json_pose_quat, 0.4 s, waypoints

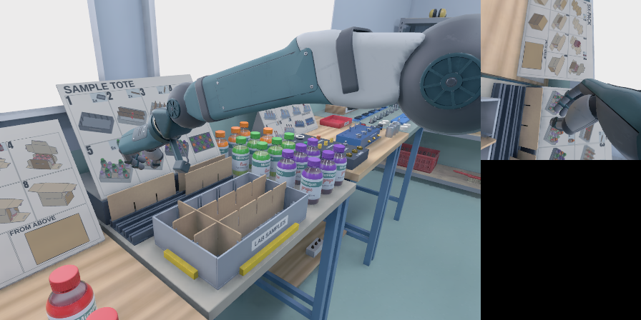R 160 -824 153, -40 -51 -76, 73 -68 7, 13, tips 15 33 124, 21 60 125, 4 61 125. Base. Camera 421 -238 412, -63 -68 -37, -74 67 3
{"arm": {"position": [0.160, -0.824, 0.153], "rotation": [0.166, 0.865, 0.363, -0.304], "gripper": 0.013, "thumb": [0.015, 0.033, 0.124], "index": [0.021, 0.060, 0.125], "middle": [0.004, 0.061, 0.125]}, "base": [0.000, 0.000, 0.000]}

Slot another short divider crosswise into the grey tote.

{"arm": {"position": [0.160, -0.825, 0.153], "rotation": [0.167, 0.865, 0.364, -0.303], "index": [0.021, 0.061, 0.125]}, "base": [0.124, -0.009, -0.152]}
